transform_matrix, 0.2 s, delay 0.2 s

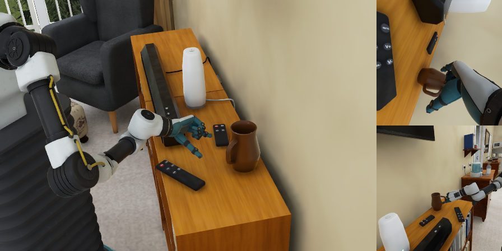R 350 -469 115, 23 -80 -56, 96 29 -3, 72, tips 15 -12 123, 16 105 124, 6 44 74, -10 40 66, -22 39 60. Camera -658 -1167 983, 67 50 -54, 56 -82 -7
matrix: -0.184 0.956 0.227 0.350 0.532 0.291 -0.795 -0.469 -0.827 -0.025 -0.562 0.115; gripper: 0.072; thumb: 0.015 -0.012 0.123; index: 0.016 0.105 0.124; middle: 0.006 0.044 0.074; ring: -0.010 0.040 0.066; little: -0.022 0.039 0.060

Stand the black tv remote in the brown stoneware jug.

matrix: 0.009 1.000 -0.016 0.300 0.674 -0.018 -0.739 -0.477 -0.739 -0.004 -0.674 0.094; index: 0.016 0.106 0.124; little: -0.021 0.039 0.060
